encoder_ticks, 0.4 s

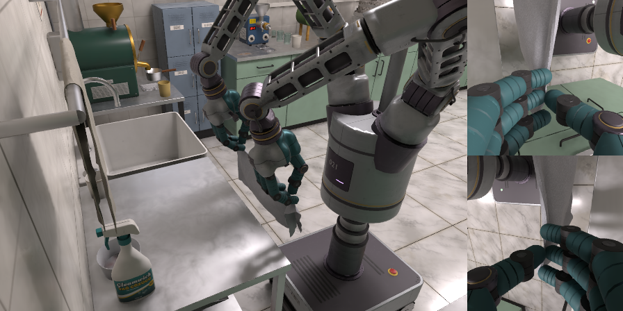R joints -19 36 -23 107 -8 61 6, 519 -205 1049, -38 -1 -93, 93 0 -38, 0, tips 0 -14 231, 37 5 233, 0 11 236, -37 0 233. L joints 19 40 32 107 -36 71 37, 520 159 1049, -37 0 -93, -93 0 37, 0, tips 0 13 231, 37 -2 233, 0 -12 236, -37 -2 233. Torso joints 176. Camera 1034 856 1695, -36 -78 -52, -91 42 0
1832,2460,1786,3266,1962,2745,2116,0,0,-14,231,37,5,233,0,11,236,-37,0,233,2265,2501,2412,3266,1636,2852,2472,0,0,13,231,37,-2,233,0,-12,236,-37,-2,233,176

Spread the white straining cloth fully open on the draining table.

1832,2460,1786,3266,1962,2745,2116,0,0,-7,228,37,6,233,0,3,233,-37,1,233,2265,2501,2412,3265,1636,2853,2472,0,0,7,228,37,-2,233,0,-2,232,-37,-2,233,176
